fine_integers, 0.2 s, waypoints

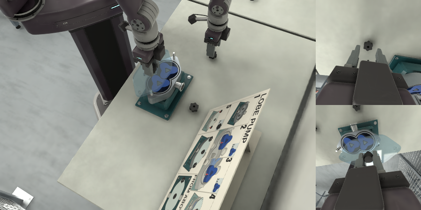R 337 103 201, 0 0 -100, 63 -78 0, 27. L 253 376 57, 0 0 -100, 64 -77 0, 49. Base. Camera 852 -23 943, -46 11 -88, 38 92 -8
33692,10259,20138,29563,10488,-1,2724,25316,37567,5679,29523,10613,38,4915,0,0,0

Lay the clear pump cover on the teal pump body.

32324,12881,19752,29628,10512,-7,18,25338,37563,5679,29523,10612,39,4915,8,8,-5
